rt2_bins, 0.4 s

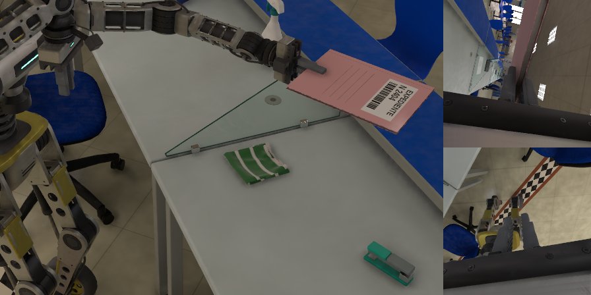R 331 -161 550, 0 1 -100, 16 -99 -1, 15. L 774 285 447, 97 -24 0, 0 0 100, 7. Camera 1048 -1122 1346, -27 72 -63, 92 38 4

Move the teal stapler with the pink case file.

0 128 128 128 128 128 128 220 153 99 130 127 129 130 255
